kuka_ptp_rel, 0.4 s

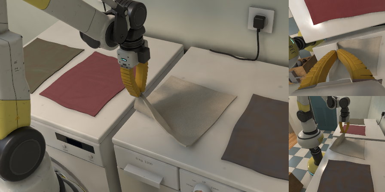R joints 7 15 136 0 91 -94, 459 -52 82, -1 0 -100, 100 -6 -1, 0. Torso joints 82. Camera -336 -608 830, 65 44 -62, 50 -86 -8

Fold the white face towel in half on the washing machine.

PTP_REL {A1 -0.33, A2 3.40, A3 -4.50, A4 0.00, A5 -0.05, A6 0.33}
GRIP(0.2)
